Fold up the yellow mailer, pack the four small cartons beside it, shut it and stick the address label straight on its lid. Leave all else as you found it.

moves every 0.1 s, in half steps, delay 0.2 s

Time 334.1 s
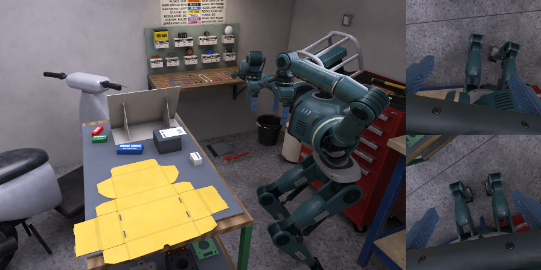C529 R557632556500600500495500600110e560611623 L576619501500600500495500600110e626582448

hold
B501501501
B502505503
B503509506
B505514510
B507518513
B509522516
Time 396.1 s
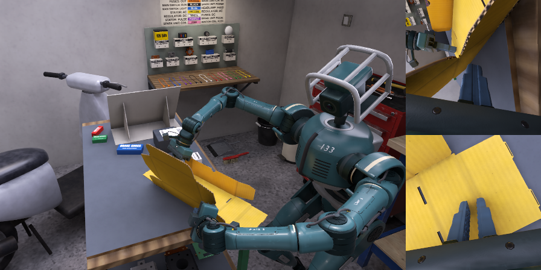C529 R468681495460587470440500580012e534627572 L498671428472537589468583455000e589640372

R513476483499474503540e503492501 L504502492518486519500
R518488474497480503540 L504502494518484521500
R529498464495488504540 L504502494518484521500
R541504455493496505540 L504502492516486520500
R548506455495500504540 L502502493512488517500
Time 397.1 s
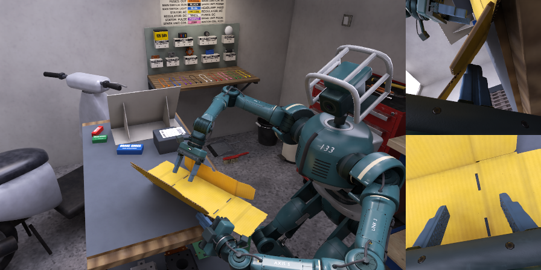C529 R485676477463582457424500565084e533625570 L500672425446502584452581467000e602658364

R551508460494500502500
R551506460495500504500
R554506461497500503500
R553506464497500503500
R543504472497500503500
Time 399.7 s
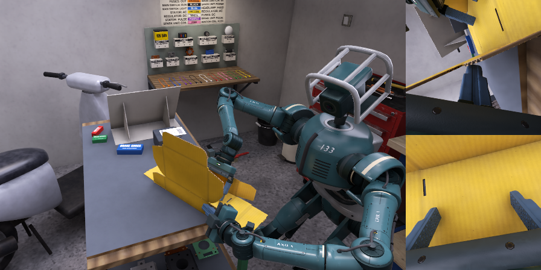C529 R508681461458576450424500565104e530624562 L506668432454522586464584459000e601643363

L508504523485512488500
L507506521483512493500
L507508519479512501500
L506510517478512504500
L505512519476512504500
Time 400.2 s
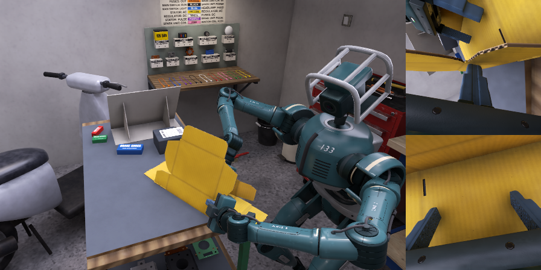C529 R508681461457576450424500565104e530624562 L509669438466539586467580451000e597633367

L505514519476510504500e485462518
L506516517476506504500
L509518514477500506500
L509518512477494506500
L510518511482494504500
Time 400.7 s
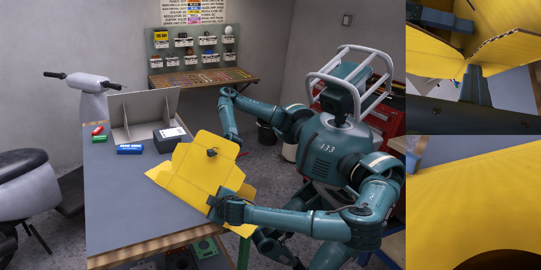C529 R508681461457576450424500565104e530624562 L510672442470556577459566437000e594623370

L510518511490496502500
L508518510496500499500
hold
hold
hold
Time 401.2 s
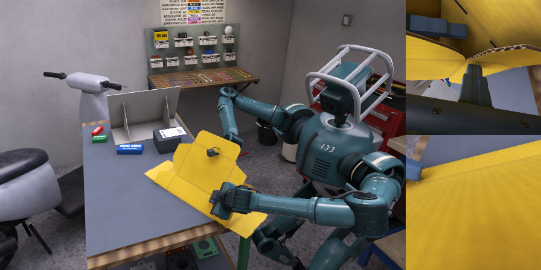C529 R508681461457576450424500565104e530624562 L511673443462562569460556428000e595618371

hold
hold
hold
L503510508504506492500
L499506504511510490500
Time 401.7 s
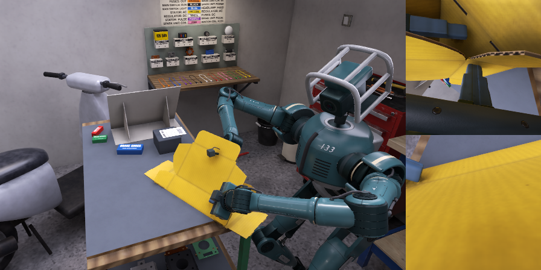C529 R508681461457576450424500565104e530624562 L511673443463562569460556428000e595618371

L497500499517510489500
L495496493522508490500
L491492488527502492500
L490490484528494496500
L491490480529488498500
